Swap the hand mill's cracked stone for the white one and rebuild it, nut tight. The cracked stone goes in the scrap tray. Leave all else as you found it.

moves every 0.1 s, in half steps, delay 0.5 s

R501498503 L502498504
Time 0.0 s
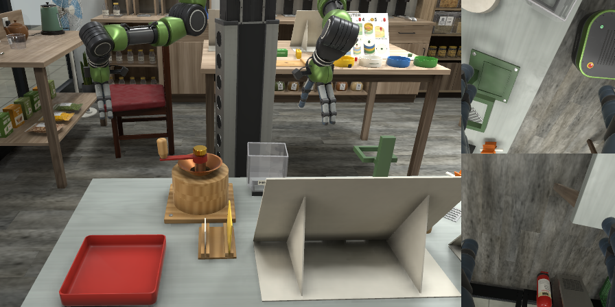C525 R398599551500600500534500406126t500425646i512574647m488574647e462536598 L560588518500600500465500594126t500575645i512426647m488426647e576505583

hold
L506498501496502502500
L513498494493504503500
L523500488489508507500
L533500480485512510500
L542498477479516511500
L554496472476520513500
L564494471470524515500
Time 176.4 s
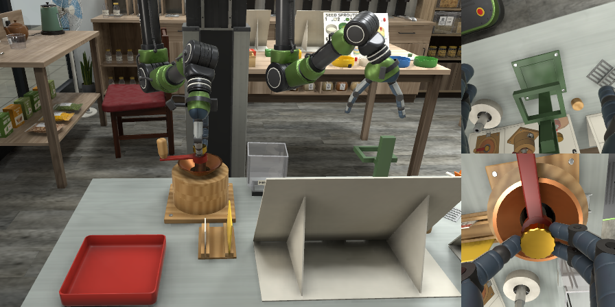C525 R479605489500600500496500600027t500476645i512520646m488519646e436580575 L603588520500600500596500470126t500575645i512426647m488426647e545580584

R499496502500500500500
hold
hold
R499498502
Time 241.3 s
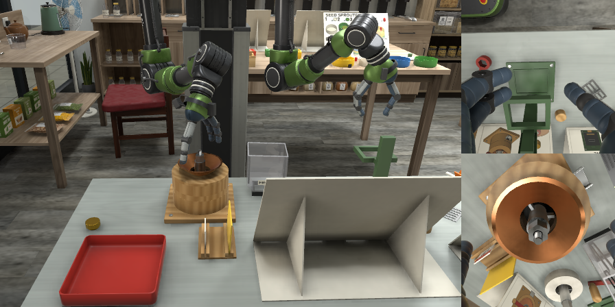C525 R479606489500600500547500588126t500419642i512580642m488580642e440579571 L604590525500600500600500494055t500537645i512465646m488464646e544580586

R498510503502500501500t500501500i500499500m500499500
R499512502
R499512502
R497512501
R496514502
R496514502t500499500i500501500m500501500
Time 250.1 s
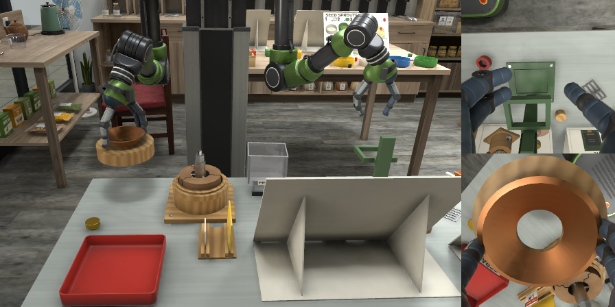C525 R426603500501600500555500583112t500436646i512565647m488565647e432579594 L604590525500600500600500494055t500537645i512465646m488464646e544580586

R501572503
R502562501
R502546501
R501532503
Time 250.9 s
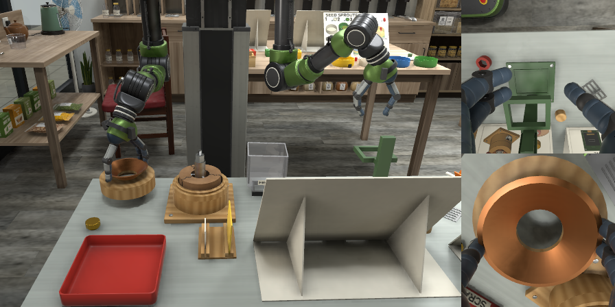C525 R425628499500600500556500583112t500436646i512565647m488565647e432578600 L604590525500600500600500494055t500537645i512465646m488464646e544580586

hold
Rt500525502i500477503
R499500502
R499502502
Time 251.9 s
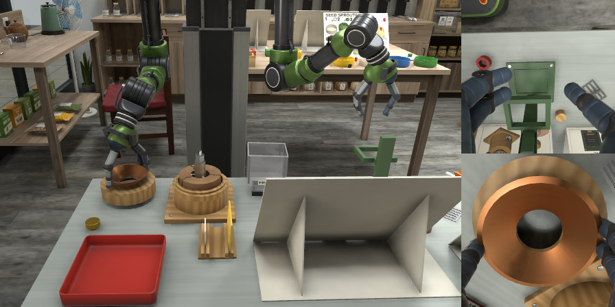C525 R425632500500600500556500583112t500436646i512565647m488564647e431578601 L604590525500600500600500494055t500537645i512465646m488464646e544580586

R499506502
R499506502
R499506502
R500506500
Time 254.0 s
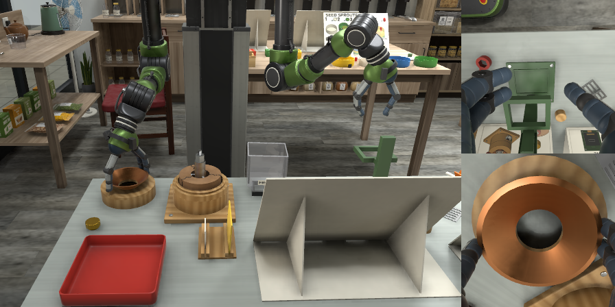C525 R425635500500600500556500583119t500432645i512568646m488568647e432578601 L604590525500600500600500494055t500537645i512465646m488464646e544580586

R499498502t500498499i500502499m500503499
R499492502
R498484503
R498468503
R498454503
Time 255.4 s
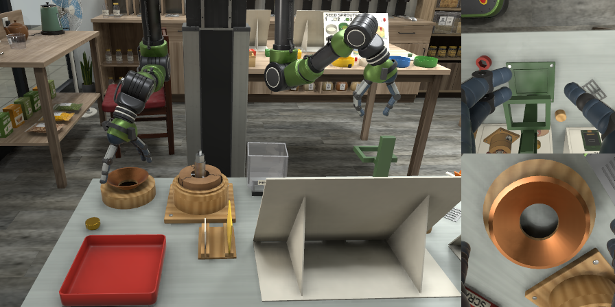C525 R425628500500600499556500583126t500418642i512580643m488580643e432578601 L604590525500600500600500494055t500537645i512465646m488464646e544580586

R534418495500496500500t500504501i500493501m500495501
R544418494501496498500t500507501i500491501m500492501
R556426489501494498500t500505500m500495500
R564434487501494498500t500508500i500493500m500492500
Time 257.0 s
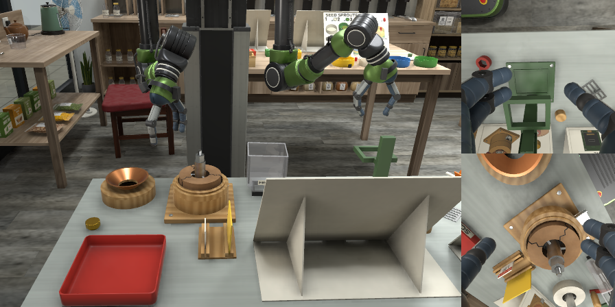C525 R459597493500600500547500588089t500446645i512553646m488552646e433580579 L604590525500600500600500494055t500537645i512465646m488464646e544580586

R526534495t500505500i500495500m500495500
R510530499
R502520501t500509498i500492499m500493499
Rt500501500i500497500m500498500
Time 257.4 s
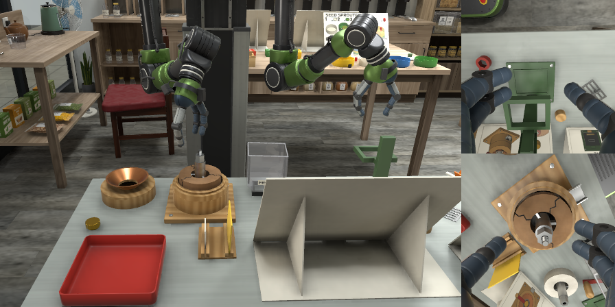C525 R474597489500600501544499590069t500457646i512545647m488543646e439579571 L605590525500600500600500494055t500537645i512465646m488464646e544580586

Rt500499500
hold
hold
hold
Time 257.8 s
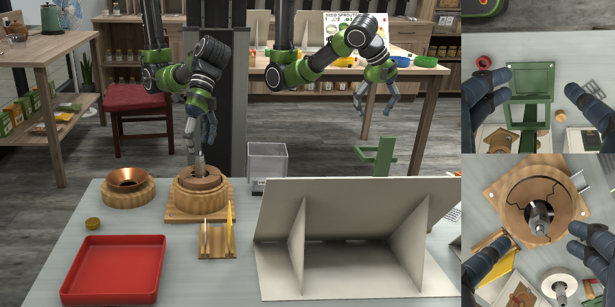C525 R479603488500600501543499590059t500463646i512539647m488538646e441579569 L605590525500600500600500494055t500537645i512465646m488464646e544580586

R498506503498498499500
R497514505t500501500i500499500
R499526506m500499500
R499534506
R499542506t500504500i500497500m500497500
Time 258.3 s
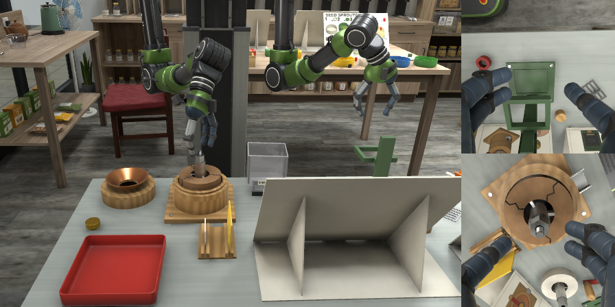C525 R479604488500600501543499590056t500463645i512536647m488536646e440579570 L605590525500600500600500494055t500537645i512465646m488464646e544580586

R498544503t500501500i500499500m500499500
R498540503
R498534503
R498526503
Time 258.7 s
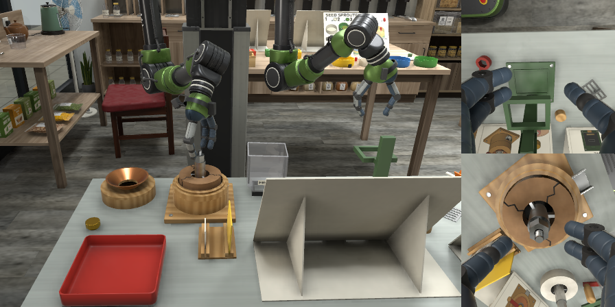C525 R479606489501600500542500591055t500464645i512536647m488535646e439579571 L605590525500600500600500494055t500537645i512465646m488464646e544580586

R498518503
hold
R499504502
hold
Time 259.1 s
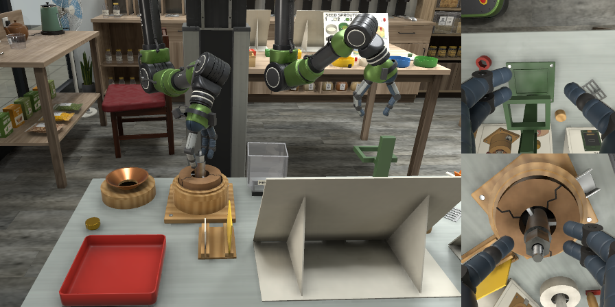C525 R479614489501600500542500591052t500465645i512534647m488534646e438579573 L605590525500600500600500494055t500537645i512465646m488464646e544580586

hold
hold
Rt500504500i500496500m500496500
Rt500505500i500495500m500495500
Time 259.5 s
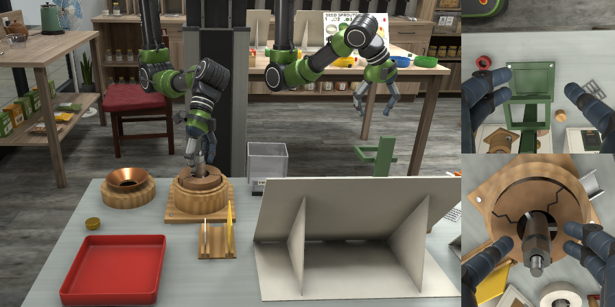C525 R479617489501600500542500591052t500465645i512534647m488534646e437580574 L605590525500600500600500494055t500537645i512465646m488464646e544580586

Ri500495500
Rt500505500i500495500m500495500
Rt500505500i500495500m500495500
Rt500505500i500495500m500495500
Rt500505500i500495500m500495500
Rt500505500i500495500m500495500
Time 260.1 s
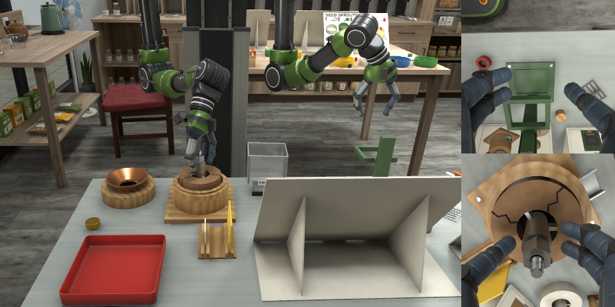C525 R479617489501600500542500591046t500468645i512531647m488531647e437580574 L605590525500600500600500494055t500537645i512465646m488464646e544580586

Rt500505500i500495500m500495500
R499498502500498500500t500499500i500495500m500495500
Rt500499500i500495500m500495500
Ri500495500m500495500
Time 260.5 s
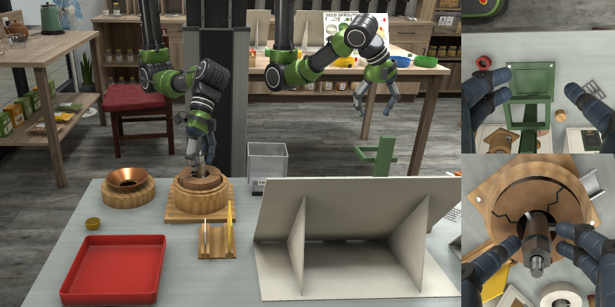C525 R479617489501600500542500591035t500474645i512526647m488526647e437580574 L605590525500600500600500494055t500537645i512465646m488464646e544580586

Ri500495500m500495500
Ri500495500m500495500
Ri500499500m500499500
Rt500512496i500491497m500492497
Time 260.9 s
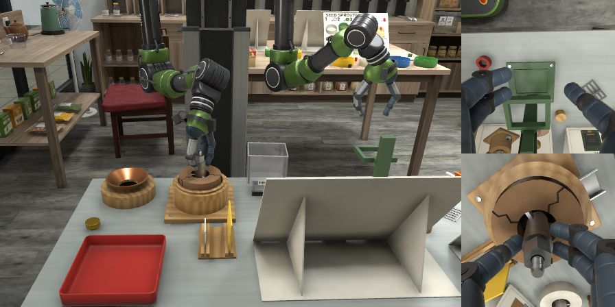C525 R479617489501600500542500591027t500476646i512520647m488520647e437580574 L605590525500600500600500494055t500537645i512465646m488464646e544580586

Rt500524490i500483492m500484492
Rt500531485i500476489m500477489
Ri500477489
Ri500477489
Rm500477490
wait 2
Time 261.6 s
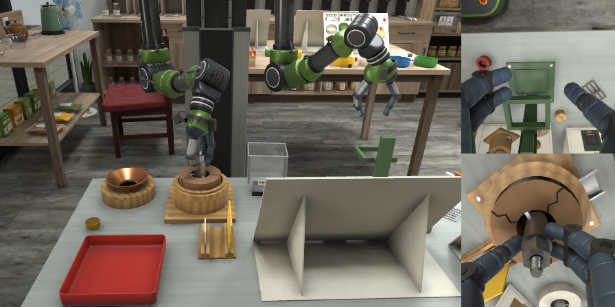C525 R479617489501600500541500591021t500478645i512515647m488515646e437580574 L605590525500600500600500494055t500537645i512465646m488464646e544580586

hold
hold
R498496503
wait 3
R496492502
R496488502
R496484502
R496480502
R496476502
R496474502
R496472502
R496474502
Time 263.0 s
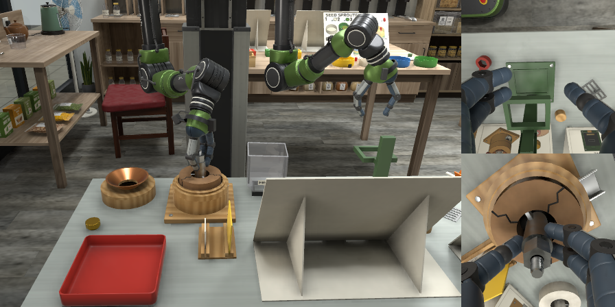C525 R479617489501600501541499591019t500478644i512515646m488515646e437580574 L605590525500600500600500494055t500537645i512465646m488464646e544580586

R496478502
R496482502t500528487m500476488
hold
hold
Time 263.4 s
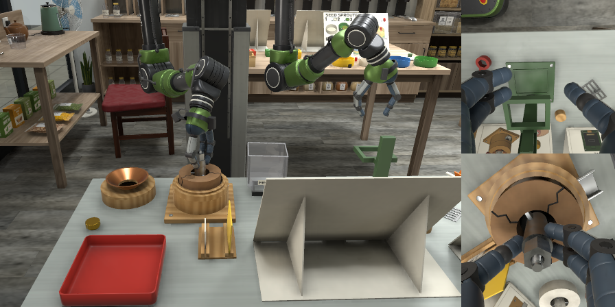C525 R479615489501600500541499591019t500478644i512515646m488515646e437580574 L605590525500600500600500494055t500537645i512465646m488464646e544580586

hold
R496484502
R497480501
R497474501
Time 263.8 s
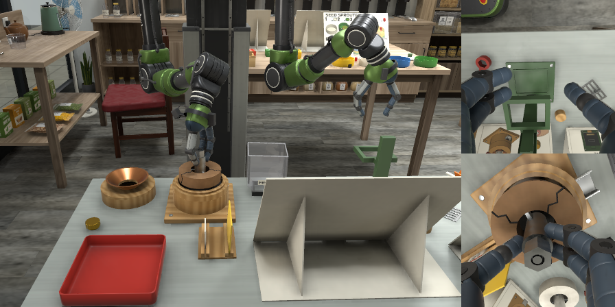C525 R479613489501600501541499591019t500479644i512515646m488515646e438580573 L605590525500600500600500494055t500537645i512465646m488464646e544580586

R497470501
R497464501
R499456502
R499456502
R499458502
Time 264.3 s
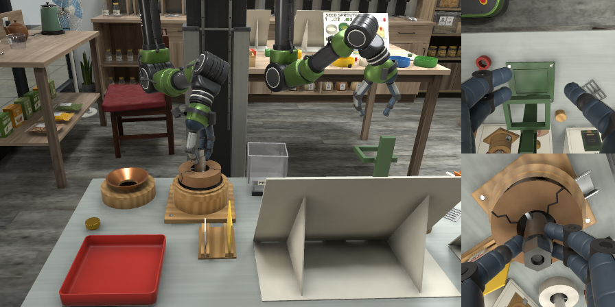C525 R479612489501600501541499591019t500479644i512515646m488515646e438579573 L605590525500600500600500494055t500537645i512465646m488464646e544580586

R496462502
R496466502
R499470502
R499476502
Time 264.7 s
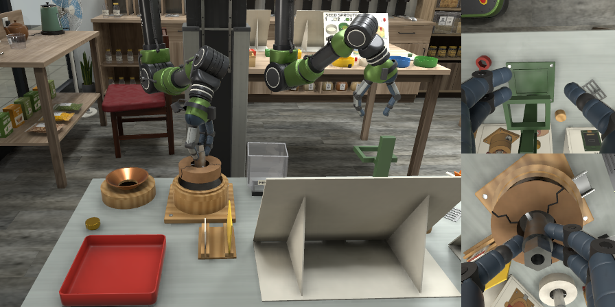C525 R479608489501600501541499591019t500479644i512515646m488515646e438579572 L605590525500600500600500494055t500537645i512465646m488464646e544580586

R499480502
hold
hold
hold
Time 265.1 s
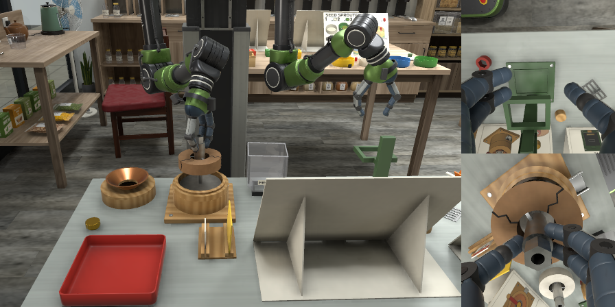C525 R479603489501600500541499591019t500479644i512515646m488515646e439579571 L605590525500600500600500494055t500537645i512465646m488464646e544580586

hold
hold
hold
R499494502
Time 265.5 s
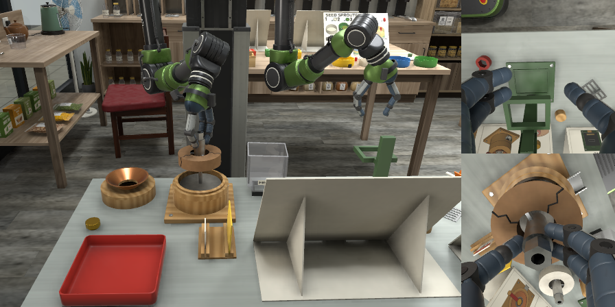C525 R479600489501600500542499591019t500479644i512515646m488515646e440579570 L605590525500600500600500494055t500537645i512465646m488464646e544580586

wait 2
R499488502
R499480502
R498470503
R498466503
R498464503t500527488i500476488m500475487
R501464503
R499462502
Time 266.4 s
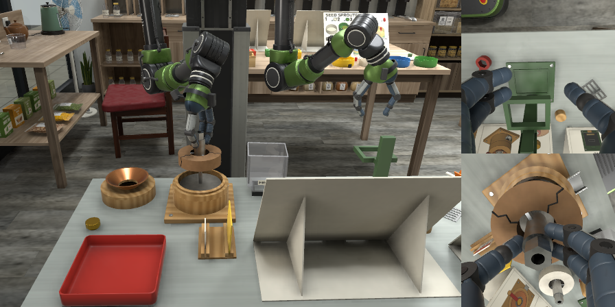C525 R479600489501600500541499591019t500479644i512515646m488515646e440579570 L605590525500600500600500494055t500537645i512465646m488464646e544580586

R499464502
R499466502
R499468502
R499474502
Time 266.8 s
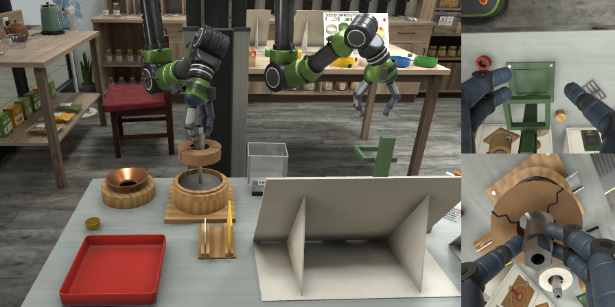C525 R479595489501600500542500591019t500479644i512515646m488515646e441579569 L605590525500600500600500494055t500537645i512465646m488464646e544580586

R498478503
hold
hold
hold
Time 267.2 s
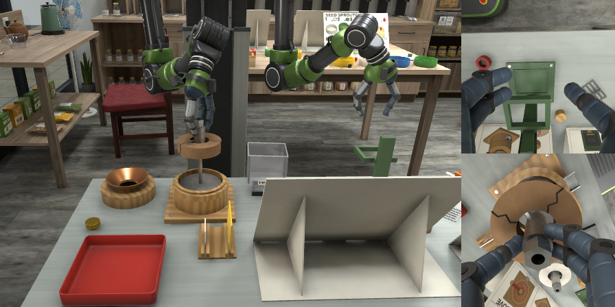C525 R479591489501600500542500591019t500479644i512515646m488515646e443578567 L605590525500600500600500494055t500537645i512465646m488464646e544580586

hold
R492492490499502502500
R484490476
R474490458499506502500
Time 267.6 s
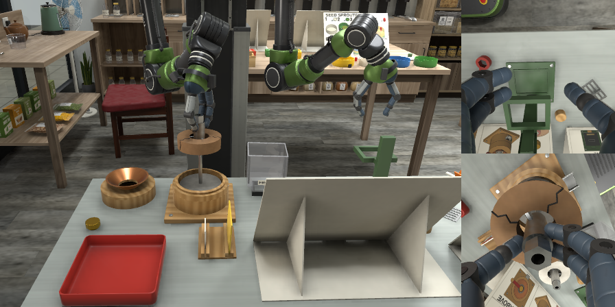C525 R479588489501600500541500591019t500479644i512515646m488515646e443578565 L605590525500600500600500494055t500537645i512465646m488464646e544580586

R463488445498506499500
R458490437498508499500
R458490435498508499500
R456490434499508502500
R456490434499506502500
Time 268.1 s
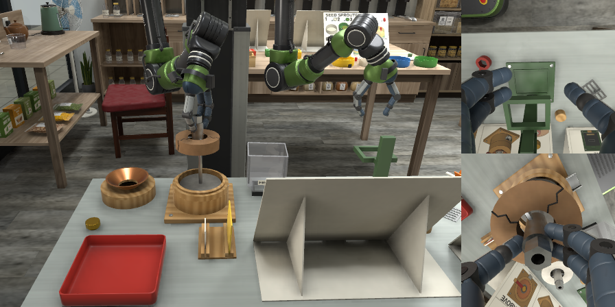C525 R478588487500600500542500591019t500479644i512515646m488515646e444578564 L605590525500600500600500494055t500537645i512465646m488464646e544580586

R455490431499506502500
R456492429498506499500
R456494429498508499500
R458496430498508499500
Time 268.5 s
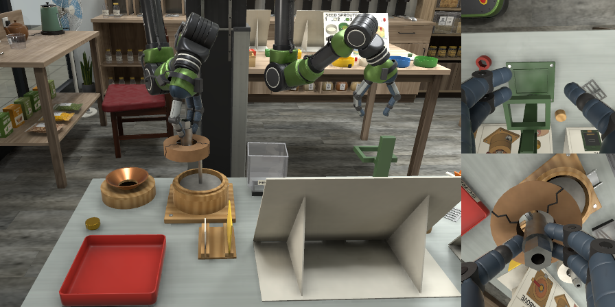C525 R471588476500600500546500589019t500479644i512515646m488515646e445576558 L604590525500600500600500494055t500537645i512465646m488464646e544580586

R459498433
R461500434497506501500
R459502436499506502500
R461504434497508501500
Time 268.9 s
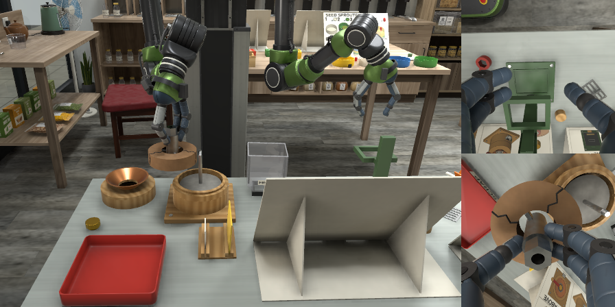C525 R464587464500600500550500587019t500479644i512515646m488515646e445574550 L605590525500600500600500494055t500537645i512465646m488464646e544580586

R459508436
R459512436498506499500
R459514436498506499500
R460518438500506500500
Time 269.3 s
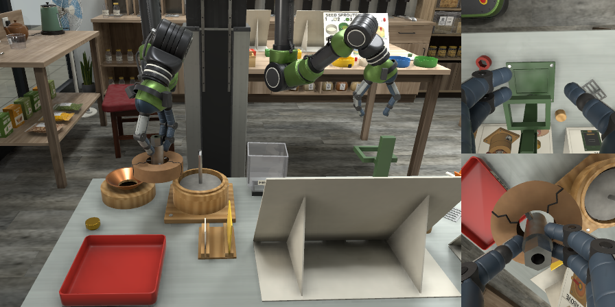C525 R457589451500600500553500585019t500479644i512515646m488515646e444571542 L604590525500600500600500494055t500537645i512465646m488464646e544580586

R460522438499506502500t500526489m500474486
R461526437497506501500
R463530438497506501500
R465536442497506501500
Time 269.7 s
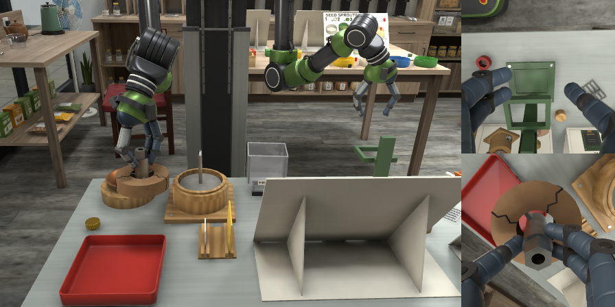C525 R450592440500600500556500583019t500479644i512515646m488515646e443567535 L604590525500600500600500494055t500537645i512465646m488464646e544580586

R468542448
R473550456498504499500
R481558470
R489564484
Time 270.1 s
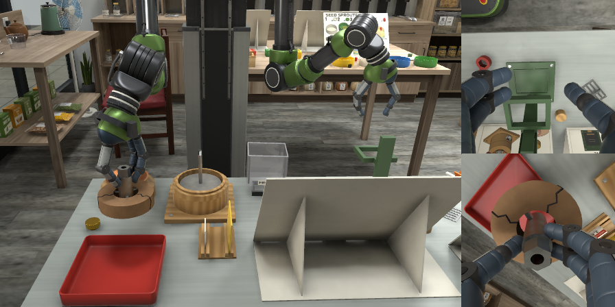C525 R444597429500600500559500581019t500478644i512514646m488515646e441563527 L604590525500600500600500494055t500537645i512465646m488464646e544580586

R496568495
R500570500
R501566503
R502558501
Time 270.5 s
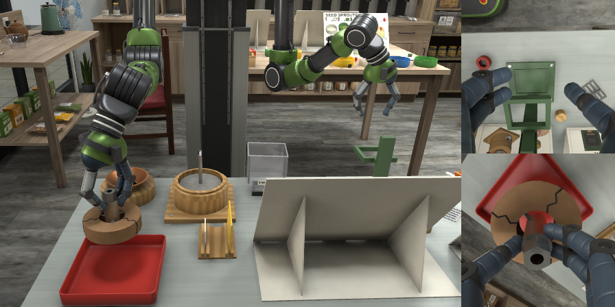C525 R438606419500600500561500579019t500478644i512514646m488514646e439557520 L604590525500600500600500494055t500537645i512465646m488464646e544580586

R499542502
R501526503
R500510504
R500500504
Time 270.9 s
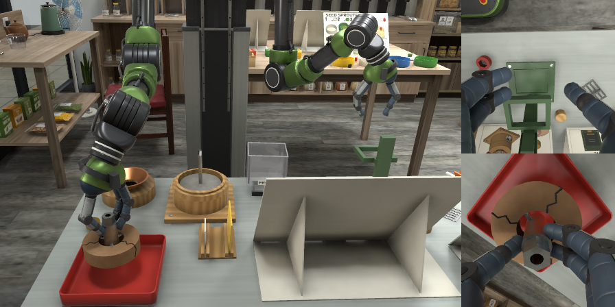C525 R437619418501600500562500579019t500478645i512514646m488514646e439555518 L604590525500600500600500494055t500537645i512465646m488464646e544580586

hold
hold
hold
hold
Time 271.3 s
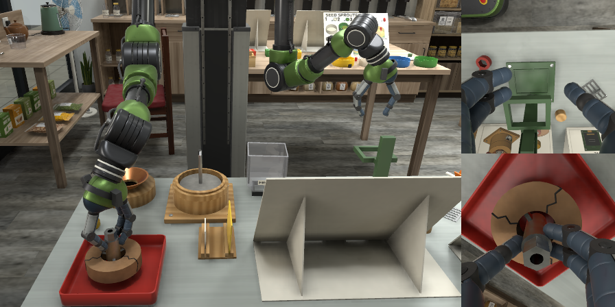C525 R437628418500600500562500579019t500478645i512514646m488515646e439554516 L604590525500600500600500494055t500537645i512465646m488464646e544580586

R501490503
hold
hold
hold
